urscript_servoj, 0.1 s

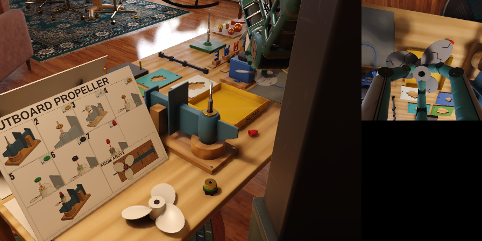R joints 3 33 76 -36 -90 -121, 578 -89 187, -1 -1 -100, -37 93 -1, 32, tips 0 -24 151, 21 12 151, -21 12 151. Torso joints 798. Base. Camera -460 270 674, 83 -7 -55, -8 -100 0
servoj([0.0455, 0.5724, 1.3312, -0.6343, -1.5711, -2.1109])
rq_move(200)
set_thumb([0.000, -0.024, 0.151])
set_index([0.021, 0.012, 0.151])
set_middle([-0.021, 0.012, 0.151])
set_torso([0.798])
set_base([0.000, 0.000, 0.0000])

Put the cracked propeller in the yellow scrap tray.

servoj([-0.0352, 0.5774, 1.2142, -0.6084, -1.4337, -2.1045])
rq_move(226)
set_thumb([0.000, -0.006, 0.143])
set_index([0.000, -0.003, 0.138])
set_middle([0.000, -0.004, 0.138])
set_base([0.000, 0.000, 0.0004])
